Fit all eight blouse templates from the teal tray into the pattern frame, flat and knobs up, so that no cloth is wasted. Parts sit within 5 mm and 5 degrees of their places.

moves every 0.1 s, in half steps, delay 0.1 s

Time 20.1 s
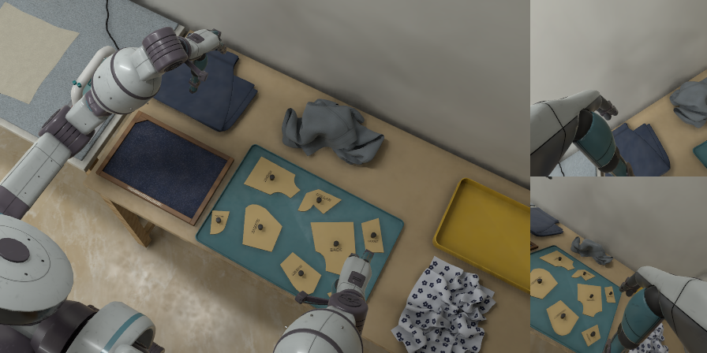C570 R553857311500600500548500588119t521487652i530630654m506630655e491721230 L463844455500600500452500412119t521513652i530370654m506370654e367865416

hold
Li499500500m500502500
Li497500500m500524498
Li494500500m500554482
Li493500499m502566454
Lm503548449
Lm502521463
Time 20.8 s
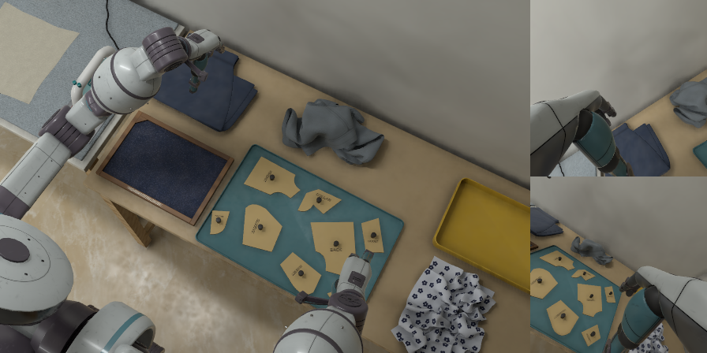C570 R553857311500600500548500588119t521487652i530630654m506630655e491721230 L464844455500600500452500412086t521514652i522374654m508440613e367865416

hold
Lm500502492
Li499501500m500500494
R486490535506498495500 Lt500497501i499504500
R463474589513496485500 Lt500493501i500507500
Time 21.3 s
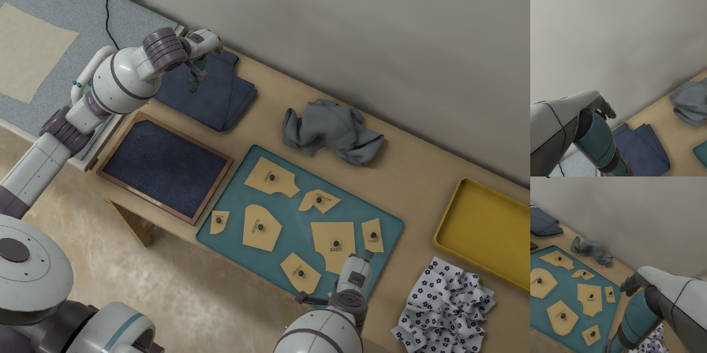C570 R553857313501600501548498588119t521486652i530630654m506630655e491721229 L464844455500600500452500412080t521513652i521379655m508446593e367865416

R445454634522492477500 Lt500490501i500507499
R438438656529492470500 Lt500489501i500507499
R440422661532490467500e561564462 Lt500490500i500507499
R444410657535490464500e567564484 Lt500490500i500508500
R446398647535490464500 Lt500489500i500510500
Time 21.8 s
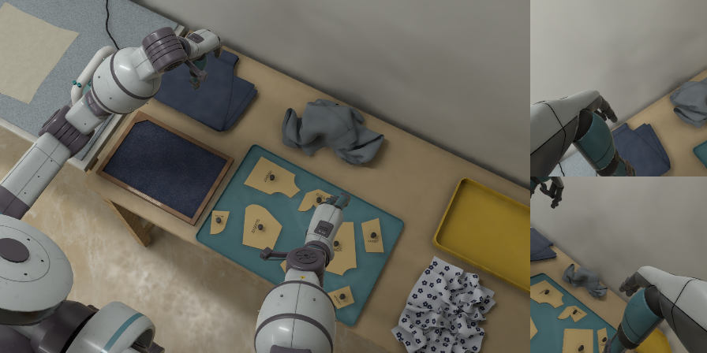C570 R539840352525594524537468587119t521486652i530630654m506630654e501731224 L464844455500600500452500412058t522497653i522391655m508445593e367865416

R445390637536488466500 Lt500489500i500511500
R444386624536488466500e557546526 Lt500489500i500511500
R444386610535490467500e545532540 Lt500490500i501511500
R445386596534490469500e533518544 Lt500490500i501511500
R446386580532490470500e523510539 Lt500491500i501511500
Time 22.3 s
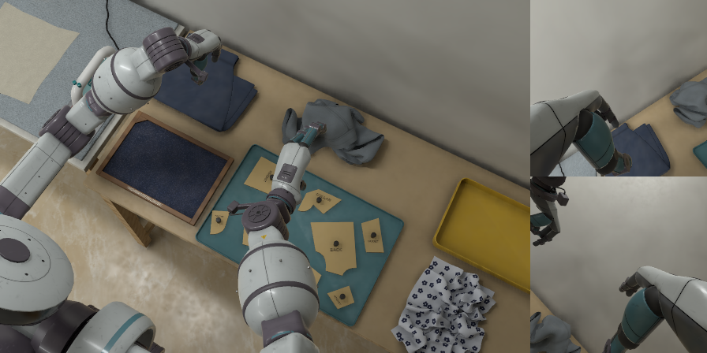C570 R526811383546573551516437576119t521486652i530630654m506630654e511737233 L464844455500600500452500412033t522481653i522408655m508446593e367865416

R448388565531490471500e512502533 Lt500490500i500505500
R449394551528490471500e505496528 Lt500490500i500505500
R451402541525492474500e501494524 Lt500497499i500505499
R454408532523492478500e517512515 Lt501488497i502517496m500500497
R462418524520494481500e524524508 Lt500499500i500501500m500500501
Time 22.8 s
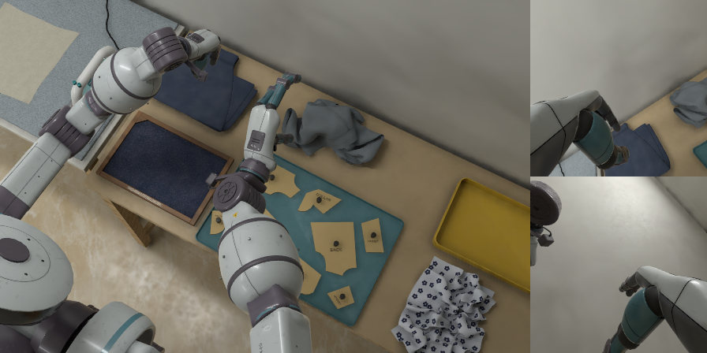C570 R513784397556548568495420560119t521486652i530630654m506630654e512736240 L463844455500600500452500412015t522469653i523420654m508446592e367865416

R471428519518494484500e517516506 Lt500498500i500500501m500500501
R478440515515494486500e504504507 Lt501490498i501506499m500500498
R478448512513496488500 Lt499501501i499496501m500500501
R483464508509498492500 Lt499503501m500500501
R489476505506498495500
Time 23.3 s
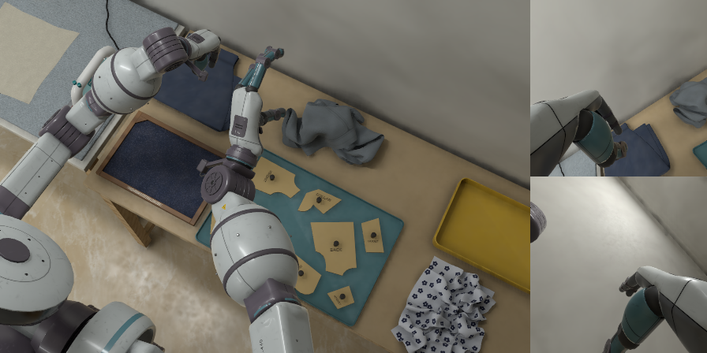C570 R507768400558533574483415550119t521486652i530630654m506630654e513736242 L463844455500600500452500412012t522465653i523419655m508446593e367865416

R496488504
hold
hold
hold
hold
R500494500e514512498 L500494500
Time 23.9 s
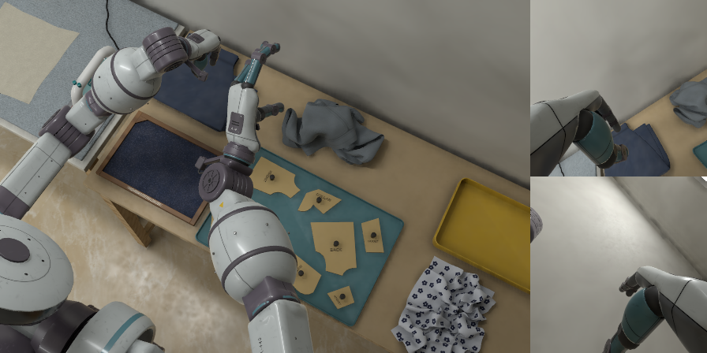C570 R506767401558531575482415549119t521486652i530630654m506630654e513736242 L464844455500600500452500412016t521468653i523417655m508446593e367865416

R501482499501500499500e537530496 L500480500e509490492
R502466496e548530493 L501462499501500499500e515478486
R500452494e543516493 L503448497e516464482
R497438494501498499500e531500493 L499438499e515450483
R496436496e521486494 L496436498e512446483
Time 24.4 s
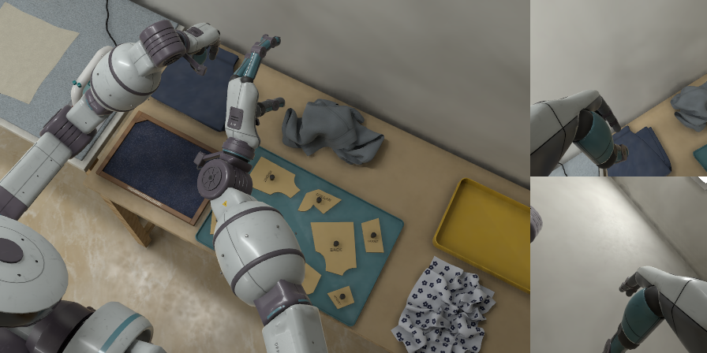C570 R506756400558530575482415549119t521486652i530630654m506630654e522740240 L464833455501600501452501412016t521468653i523417655m508446593e370858413

R497442497e513476496 L497442500503500500500e506446483
R499448499501500499500e506468497 L499446501e502448482
R499454499e503464497 L500452500e499450482
R499456499e500462497 L501452499e499448482
R497454497e499462496 L500454497e498450480
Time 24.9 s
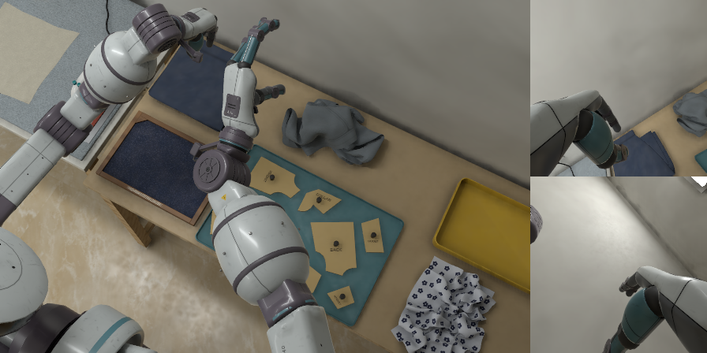C570 R506742399559529576481414548119t521486652i530630654m506630654e523732239 L463818455501600502452502412016t521468653i523417655m508446593e371844409

R497456497e497462497 L499456499e498452477
R499458499e496462496 L499458499e497452476
R500462500e494460497 L500462500e495452472
R503466503e493462498 L500468500e497452467
R504476504e490464501 L500478503e496456463
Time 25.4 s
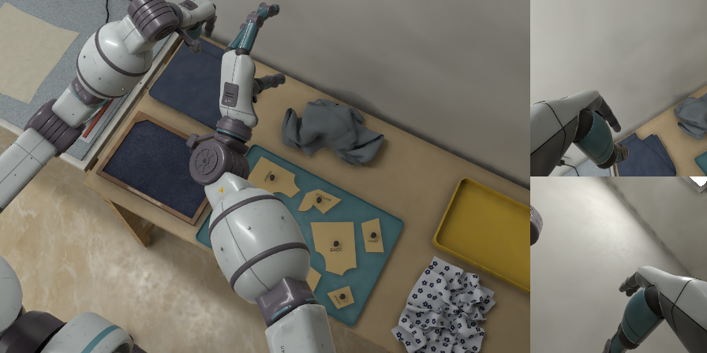C570 R506731399559529576481414548119t521486652i530630654m506630654e522722239 L463807455501600502452502412016t521468653i523417655m508446593e371830402

R505492509497500503500e491472505 L503496503499500501500e494464459
R507510513e498492510 L503514503496500501500e498488469
R505516511497500503500e505506509 L503520503e502504484
Re507510504
hold
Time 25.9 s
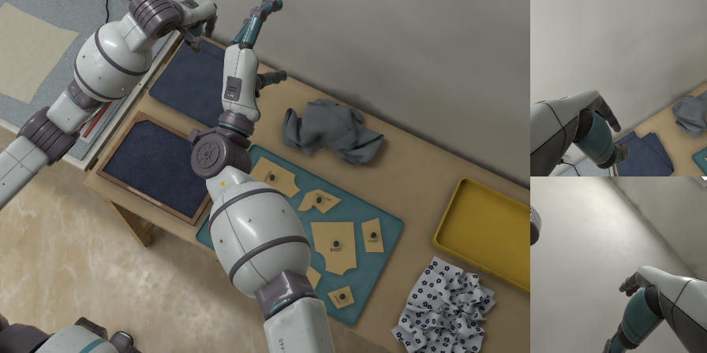C570 R507734402558532575482415550119t521486652i530630654m506630654e522720241 L464811455500600499452499412016t521468653i523417655m508446593e370828396

hold
hold
L496496496 B500500494
B500500482
B500500466
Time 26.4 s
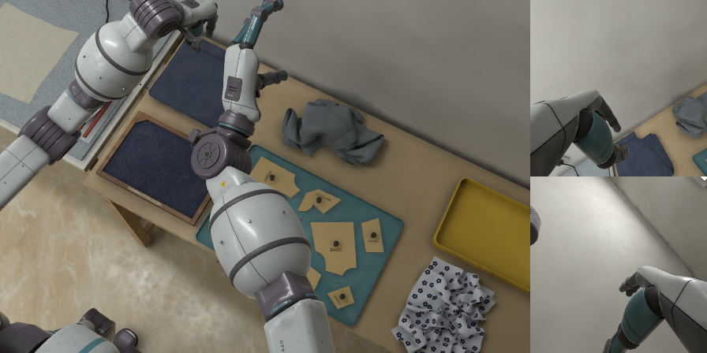C570 R509732399560531574483415550119t521486652i530630654m506630654e521719238 L467809454500600500450500413016t521468653i523417655m508446593e373827396

B500500452
B500500440
B500500431
B500500425
R498498499 B500500423
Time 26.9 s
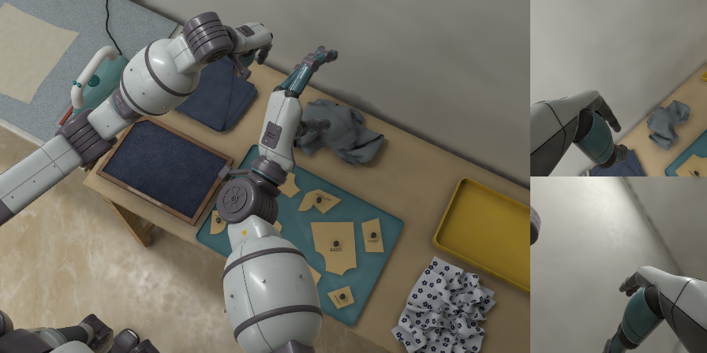C570 R534732366574531560494415552119t521486652i530630654m506630654e511719206 L505809428500600500433500426016t521468653i523417655m508446593e400827393

B500500424
B500500429
B500500437
B500500448
B500500461
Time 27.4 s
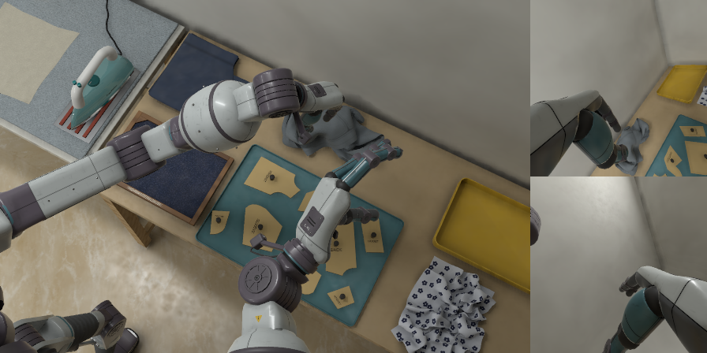C570 R552732324586531540507415552119t521486652i530630654m506630654e491719175 L539809392500600500417500444016t521468653i523417655m508446593e429827382

B500500476
hold
hold
hold
hold
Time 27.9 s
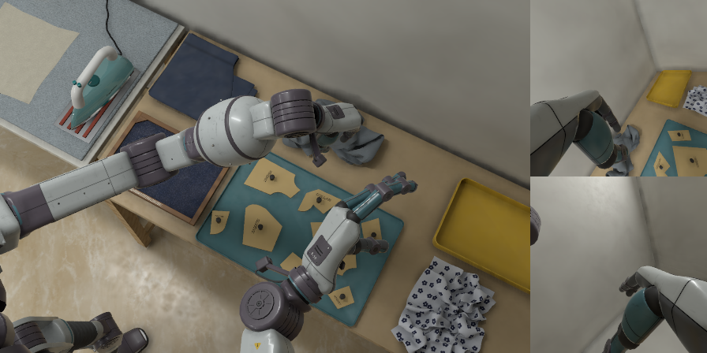C570 R554732317588531537509415552119t521486652i530630654m506630654e487719170 L543809385500600500415500448016t521468653i523417655m508446593e433827380

hold
hold
hold
hold
hold
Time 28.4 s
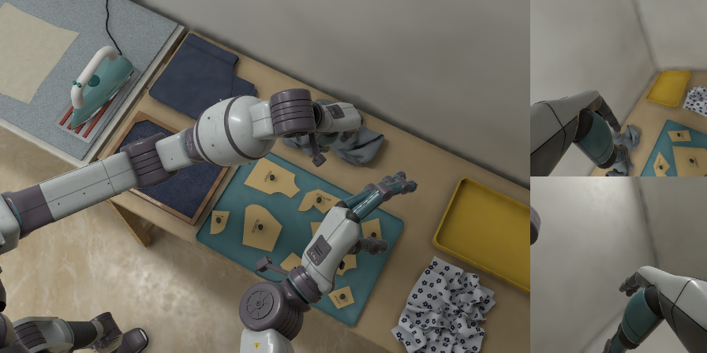C570 R554732316588531536509415552119t521486652i530630654m506630654e487719170 L544809385500600500415500448016t521468653i523417655m508446593e433827380

L501512496e492500512
L504530489500502500500e480502525
L507560477500508500500e465506539
L510584468500516500500e457510545
L512612462498522499500e458534527
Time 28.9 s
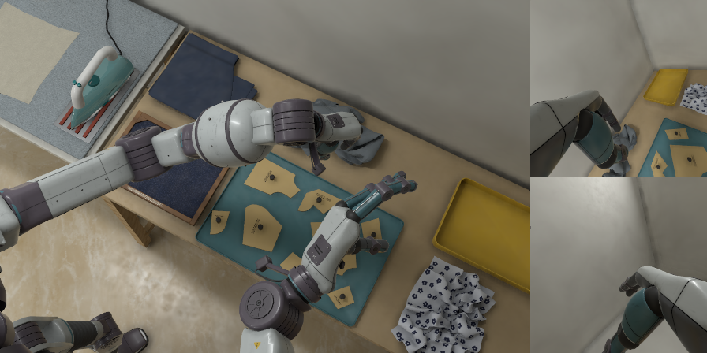C570 R554732317588531537509415552119t521486652i530630654m506630654e487719170 L545819381500600501412500453016t521468653i523417655m508446593e428827386

L515628459498528499500e464558501
L519632453498530499500e469566484
L521624452498530499500
L523622453499530497500
L521626452499530497500
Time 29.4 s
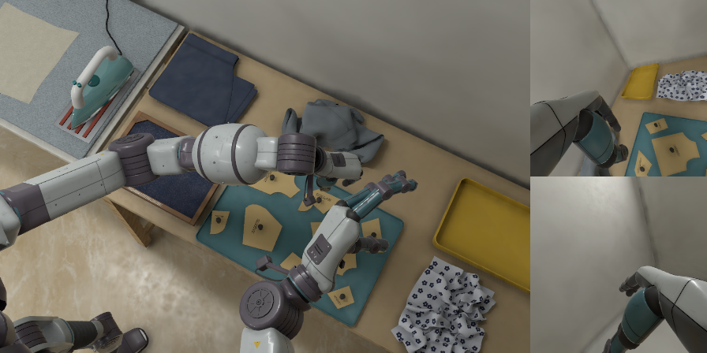C570 R554732317588531536509415552119t521486652i530630654m506630654e487719170 L550851369499600501403500476016t521468653i523417655m508446593e421841384

L519630451498528499500
L517630451498528499500
L517630453499530497500
L517630459499530497500
L518624464499528497500
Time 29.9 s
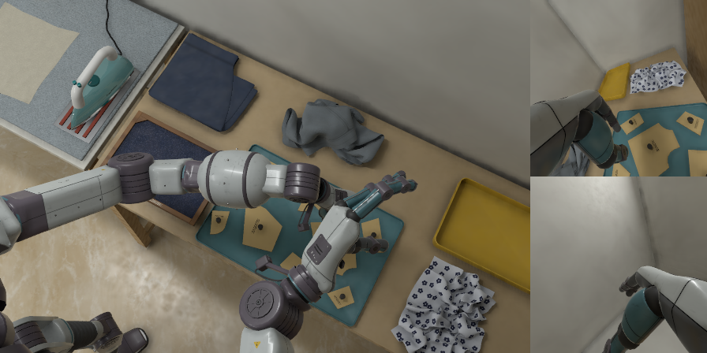C570 R554732317588531536509415552119t521486652i530630654m506630654e487719170 L554884358499600500400499502016t521468653i523417655m508446593e418852376

L516618467499524497500e503520471
L510606476501516498500
L504586487501508498500
L501562490
L499540496
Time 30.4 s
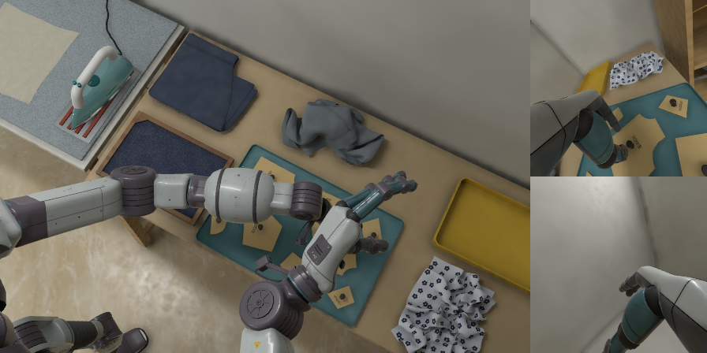C570 R554732317588531536509415552119t521486652i530630654m506630654e487719170 L557908352500600500401500514016t521468653i523417655m508446593e418856369

L500518500
L500508500
hold
L500500500
hold
hold
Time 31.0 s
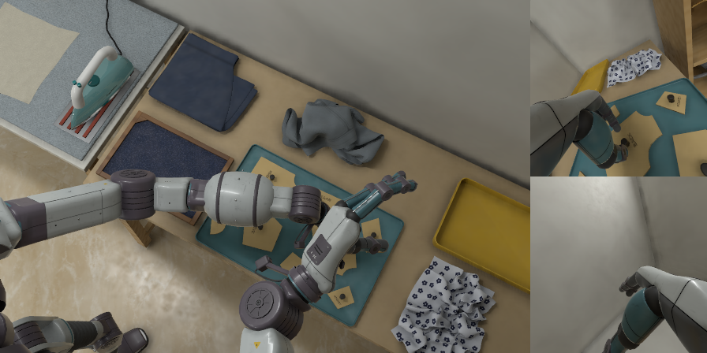C570 R554732317588531536509415552119t521486652i530630654m506630654e487719170 L557911352500600500401500514016t521468653i523417655m508446593e418857368

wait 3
L500502500
hold
hold
L501500498
hold
L500502500t500497500i500503500
L499514502499502502500t500494500i501506500
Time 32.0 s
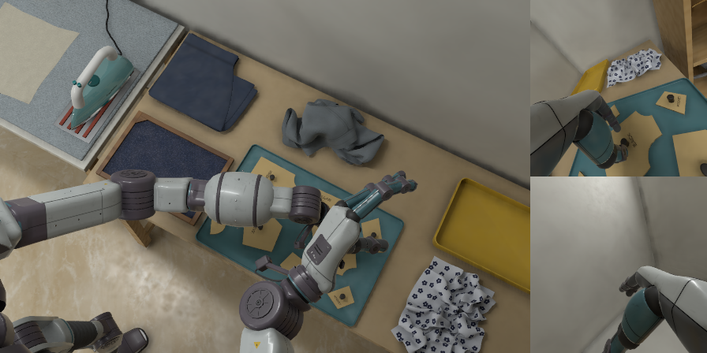C570 R554732317588531536509415552119t521486652i530630654m506630654e487719170 L557911352500600500401500514015t521467653i523417655m508446593e418857368

L499526504i501506500
L499530502t500495500i501506500
L499524502t500496500i501506500
Lt500496500i500506500
Lt500496500i501506500
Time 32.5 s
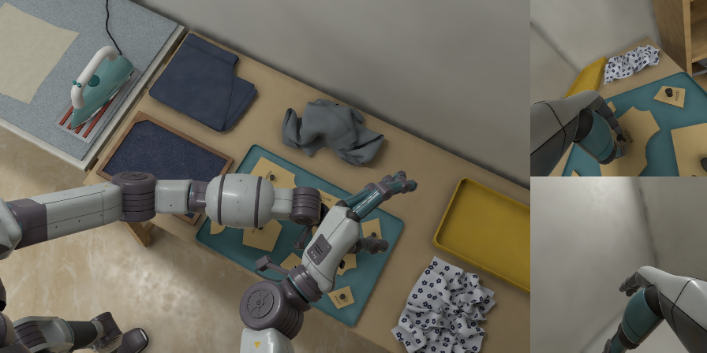C570 R554732317588531536509415552119t521486652i530630654m506630654e487719170 L557917353499600500401499515003t521460653i524426656m508446593e418858367

L498500499t500499500i500503499
L498502499t500495499i501506498m500500498
Lt501491497i501509496m500501496
hold
Lt501489497i502510497m500500496
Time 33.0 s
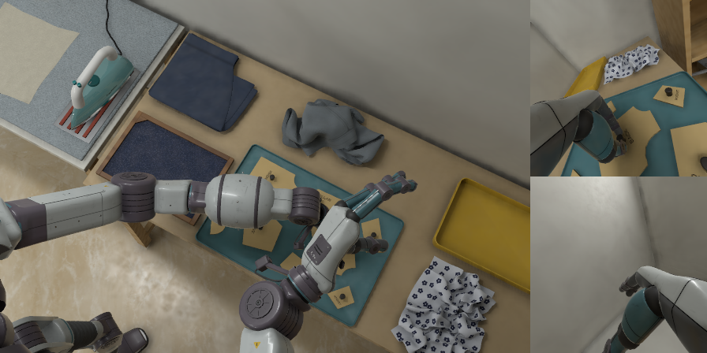C570 R554732317588531536509415552119t521486652i530630654m506630654e487719170 L556917353499600500401499515001t521459653i524428655m508446590e418858367

R500500500 Lm500500496
Lm500500496
Lt501490497m500500496
hold
L500498500i501511497m501500496
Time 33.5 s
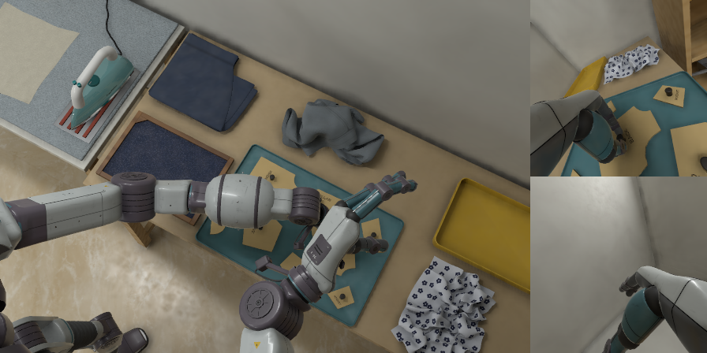C570 R554732317588531536509415552119t521486652i530630654m506630654e487719170 L556917353499600500401499515001t522458653i525427655m508446584e418858367

L500486500
L497468503m500500497
L484446510m500499498
L465436518500504500500
L431446535500508500500m500499498
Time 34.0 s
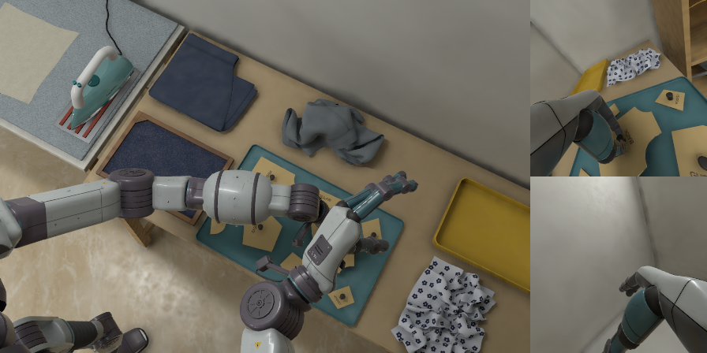C570 R555732317588531537509415552119t521486652i530630654m506630654e487719170 L553907354500600500401500516002t521459653i524428655m509445580e415858372

L402466552500514500500
L382486562497516501500e396516581
L381492568497518501500
L383494568497518501500
L383498566497518503500
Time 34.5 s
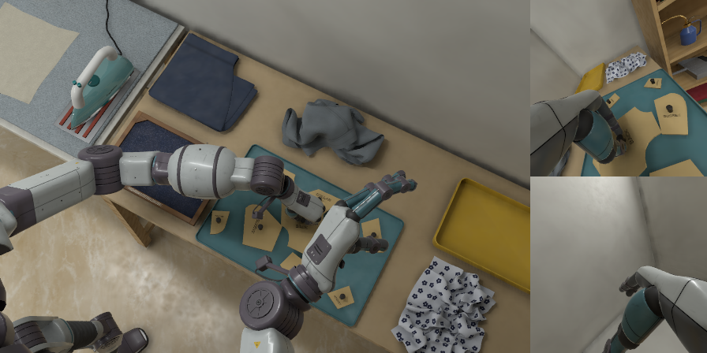C570 R554732317588531537509415552119t521486652i530630654m506630654e487719170 L526902369501600501404501529002t521459653i524428655m509445578e389861390

L383500566499518504500
L383500568499518502500
L383500568497518501500
L383500567497518503500
L383498567499518504500
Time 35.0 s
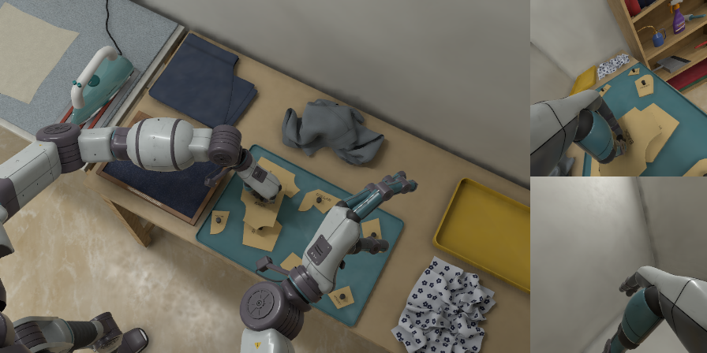C570 R554732317588531537509415552119t521486652i530630654m506630654e487719170 L496902386501600500410501543002t521459653i524428655m509445578e361858404

L384500565499518504500
L382504564499518504500
L384508563499518504500
L391510563499514504500
L398516559499510504500
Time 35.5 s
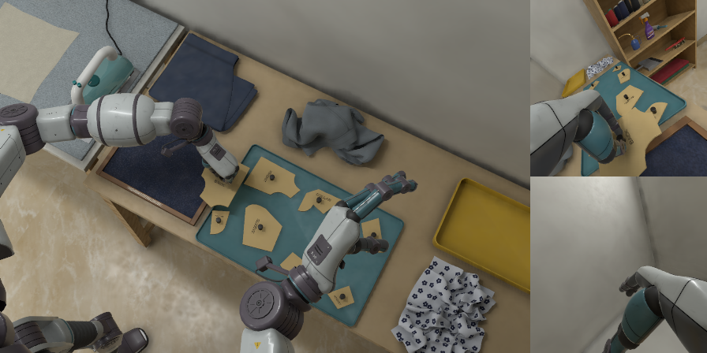C570 R554732317588531537509415552119t521486652i530630654m506630654e487719170 L467903402499600501417499556002t521459653i524428655m509445578e336849412

L414524547
L435530534501502503500
L461530519
L482526509
L495516503
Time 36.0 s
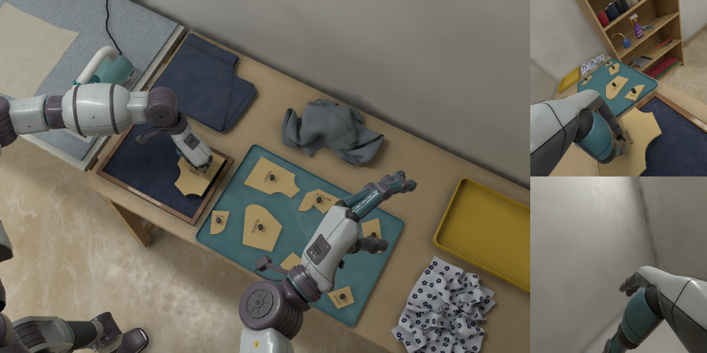C570 R554732317588531537509415552119t521486652i530630654m506630654e487719170 L452910409498600501419498558002t521459653i524428655m509445578e323845413

hold
hold
hold
L497510501497496497500
L499520504495494494500
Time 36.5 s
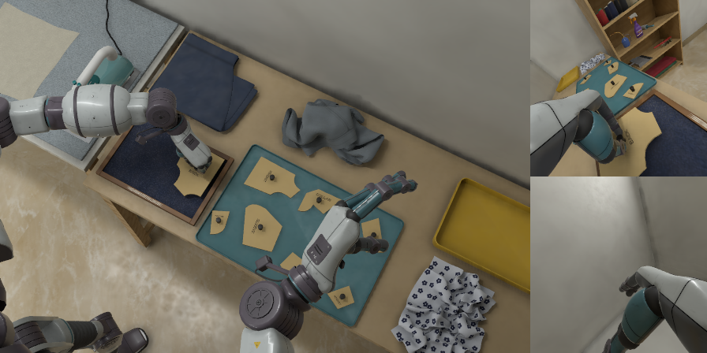C570 R554732317588531536509415552119t521486652i530630654m506630654e487719170 L452911410499600501418499557002t521459653i524428655m509445578e323846413

L497518503
L499506502499498497500
hold
hold
hold
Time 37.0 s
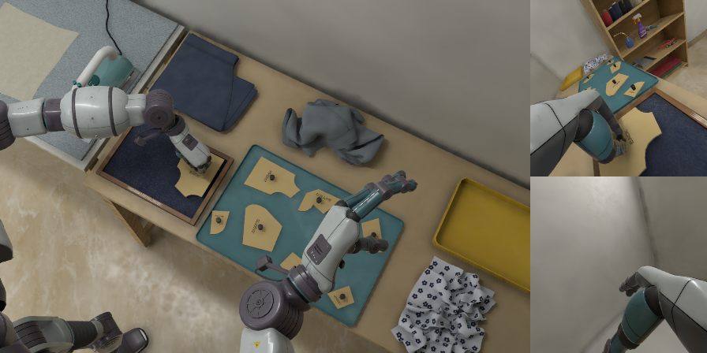C570 R554732317588531536509415552119t521486652i530630654m506630654e487719170 L452913410501600499417501555002t521459653i524428655m509445578e322847412

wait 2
L503504499
L503508499t503490498
L503512499
L503510499
L506506500
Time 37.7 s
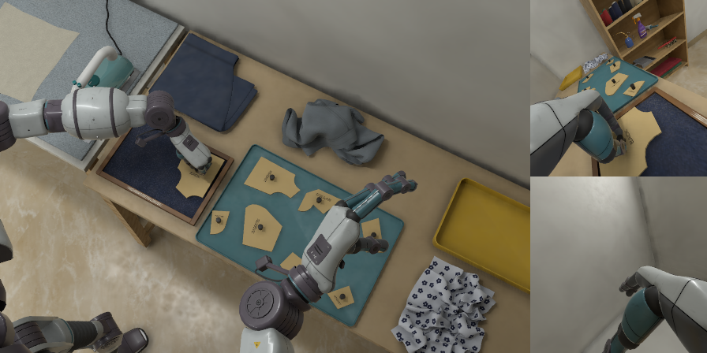C570 R554732317588531536509415552119t521486652i530630654m506630654e487719170 L452915410501600499417501555002t522459653i524428655m509445578e322848411

L510500503
L511500504
L511502505
hold
hold
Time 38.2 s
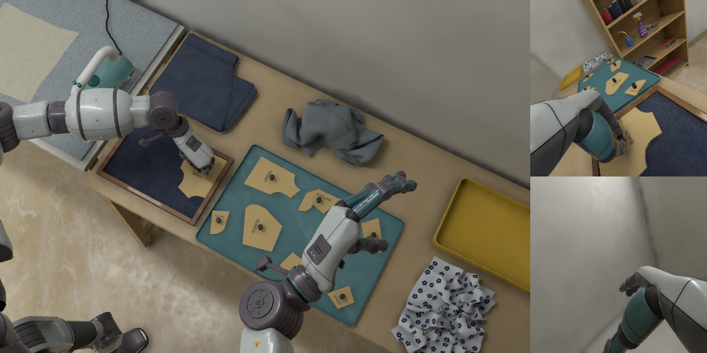C570 R554732317588531536509415552119t521486652i530630654m506630654e487719170 L454916410501600499417501555002t522459654i524428655m509445578e325849411

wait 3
Lt501495499i501505499
L500502500t500499500i500501500
Lt500501500i500499500
L500504500
Lt500501500i500499500
Li500499500
Lt500505499i499494499m500500501
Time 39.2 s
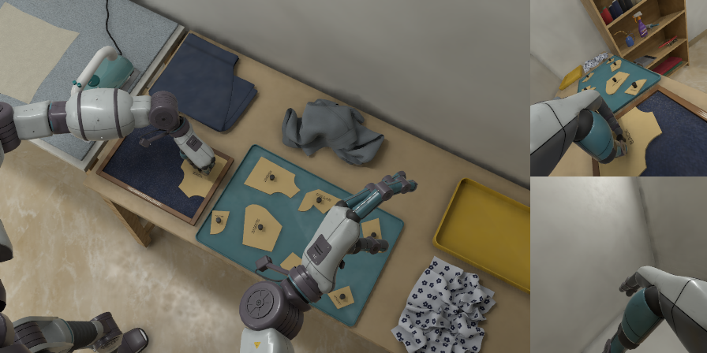C570 R554732317588531536509415552119t521486652i530630654m506630654e487719170 L454916410501600499417501555005t522461654i524427656m509445578e325849411

Lt500509499i498489499m500500502
Lt500510499i499489499m500501508
Lt500504500i499494500m500501506
Lt500499500m500501509
Lm500500504
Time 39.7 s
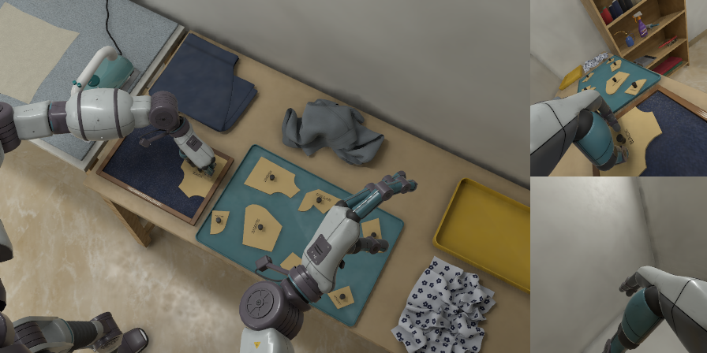C570 R554732317588531536509415552119t521486652i530630654m506630654e487719170 L454916410501600499417501555019t522470653i523415655m509446585e325849411

Li500501500
Lm500500503
hold
L500498500
L500488500m499499502
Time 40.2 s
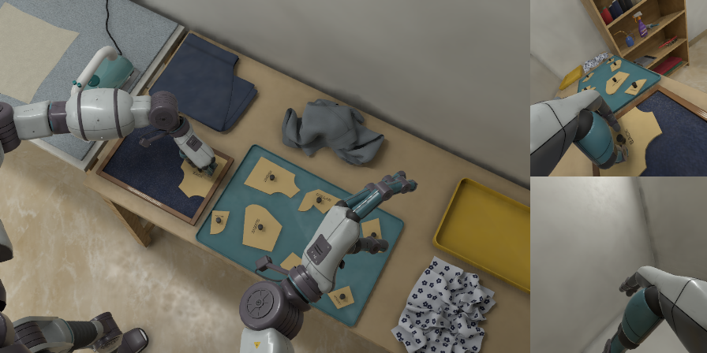C570 R554732317588531536509415552119t521486652i530630654m506630654e487719170 L454916410501600499417501555016t522468653i523416655m509446591e325849411

L500472500
L505458491500506500500
L510448476500516500500
L514454460500530500500
L515468457500544500500
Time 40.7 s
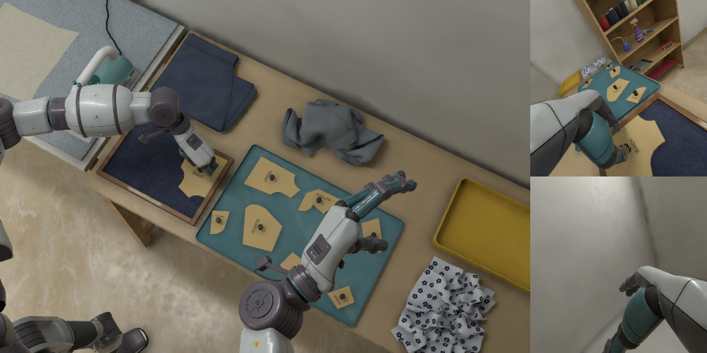C570 R554732317588531536509415552119t521486652i530630654m506630654e487719170 L456906406501600499423502564017t522468653i523416655m508445593e327846413

L514486460499554502500
L515492465499558502500
L514494467499558502500
L513496464499558502500
L511498464501558503500
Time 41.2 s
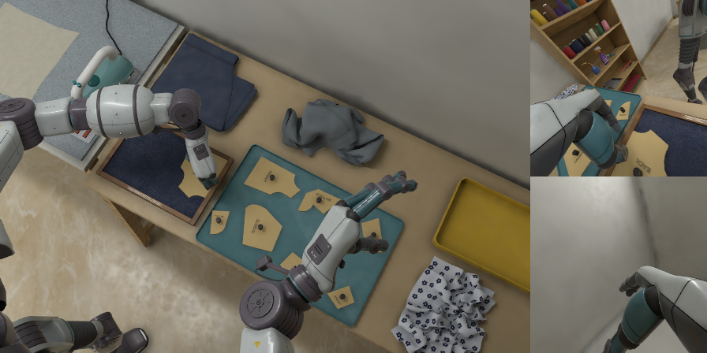C570 R554732317588531536509415552119t521486652i530630654m506630654e487719170 L459903397501600499463501593017t522468653i523416655m508445593e343848413

L513498464501558503500
L513498464501558503500
L513500464499558502500
L513502466499558502500e571494495
L513502464499558502500
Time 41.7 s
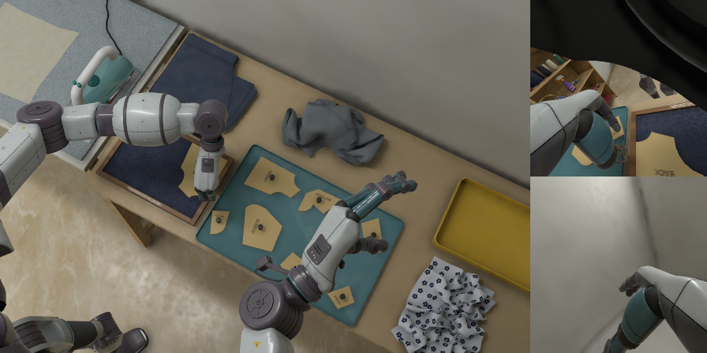C570 R554732317588531536509415552119t521486652i530630654m506630654e487719170 L462903388501600499513501599017t522468653i523416655m508445593e360849412

L513502464501558503500
L514502462501558503500e568480496
L514504460502558501500e569460507
L516506461500558500500e570450509
L516516455499550502500e570454505
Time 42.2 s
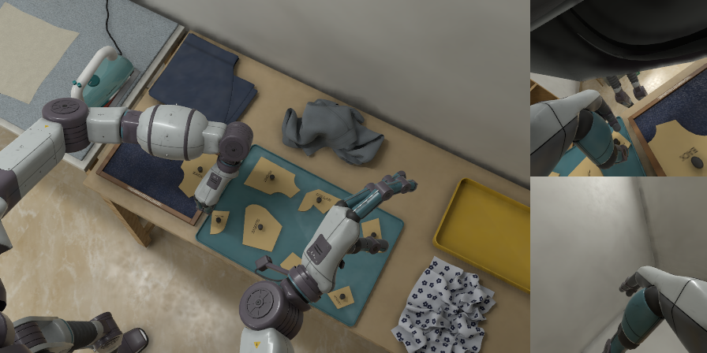C570 R554732317588531536509415552119t521486652i530630654m506630654e487719170 L466904378501600500561500579017t522468653i523416655m508445593e378842412

L517526451499538502500e565460499
L514534456500524500500e550476494
L507532477e525492493
L500526492500502500500
hold
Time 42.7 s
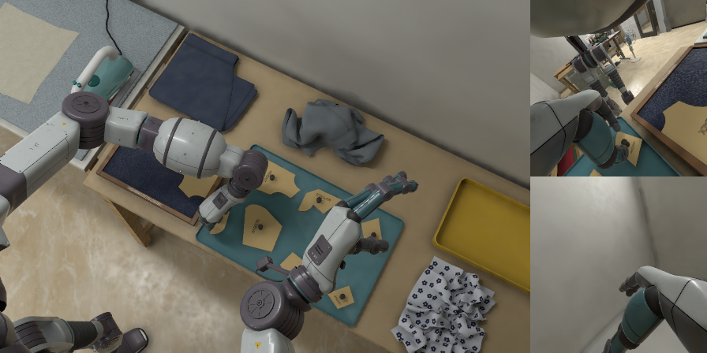C570 R555732317588531536509415552119t521486652i530630654m506630654e487719170 L469911370500600500575500566017t522468653i523416655m508445593e388837411

L500502500
hold
hold
hold
hold
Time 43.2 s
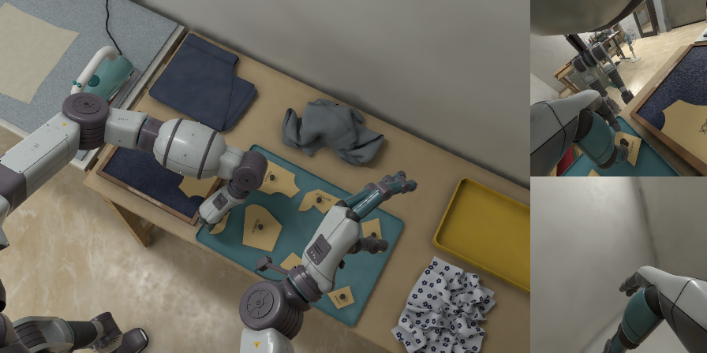C570 R554732317588531536509415552119t521486652i530630654m506630654e487719170 L469911370500600500575500566017t522468653i523416655m508445593e388837411

hold
L501512498i500501500
L501524498t500496500i501504500
L501528496
L503520499i500504500
L503510499t500497500i500504500
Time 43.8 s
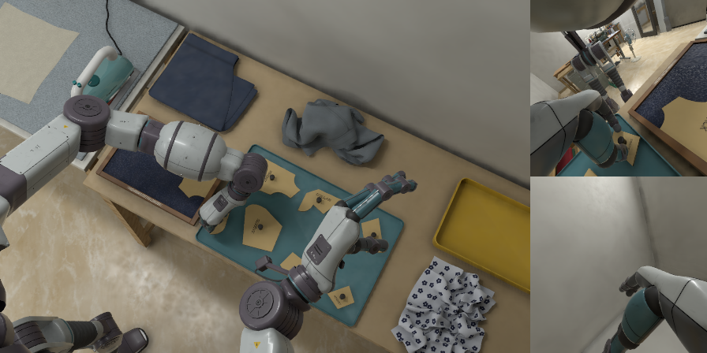C570 R554732317588531536509415552119t521486652i530630654m506630654e487719170 L469916369500600500575501566012t522465653i524419655m508445593e388839409

Lt499497500i500504500
Lt499497500i500505500
Lt499497500i500504500
Lt500497500i500505500
Lt500496500i500505500
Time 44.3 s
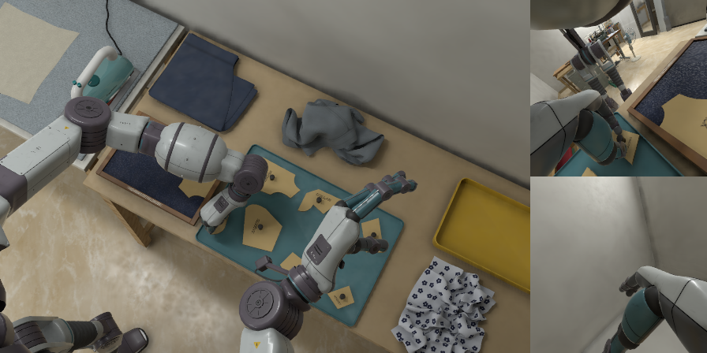C570 R554732317588531536509415552119t521486652i530630654m506630654e487719170 L469916369500600500575500566005t521461653i524425655m508445593e388839409

Lt500499500i500501500
Lt501498499i501503499
Lt501494498i501506497m501500497
Lt501491498i501509497m501501496
hold
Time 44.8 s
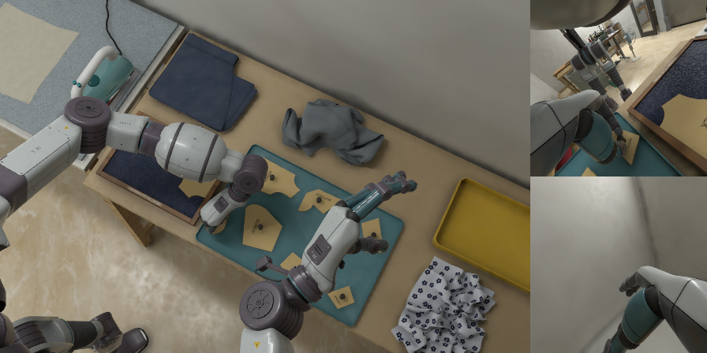C570 R554732317588531536509415552119t521486652i530630654m506630654e487719170 L469916369500600500575500566002t521459653i524428654m509445591e388839409

L500498500t501492498m500500496
L500486500m500500496
L500470500m500500496
L499456502500492500500m500500496
L495454503500480500500
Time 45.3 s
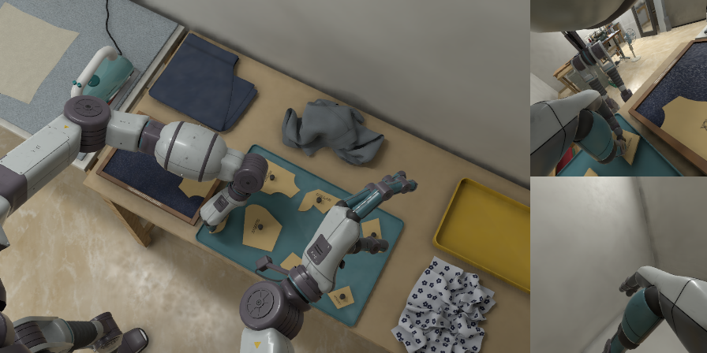C570 R554732317588531536509415552119t521486652i530630654m506630654e487719170 L469912369500600500575500567001t521459653i524428655m509446585e388837410

L492464506500464500500m500500496
L492478506498450499500
L492486506497442501500m500499497e443500522
L492490506498442499500
L492492504498442499500
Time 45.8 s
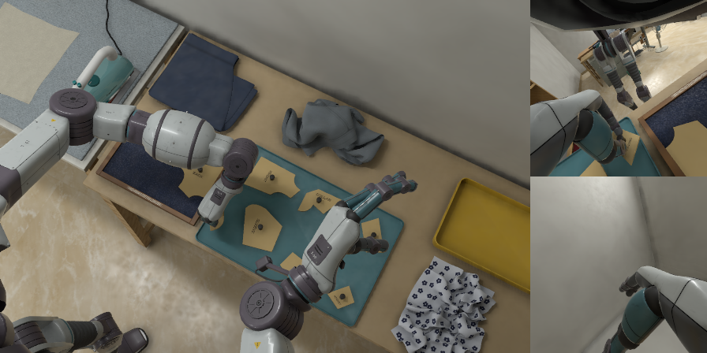C570 R554732317588531537509415552119t521486652i530630654m506630654e487719170 L467905371499600500544500590001t521459653i524428655m509445580e376837416

L492494506498442499500
L492494506498440499500
L490494505501440498500
L490496505501442498500e428492517
L490496505499442497500e428488516
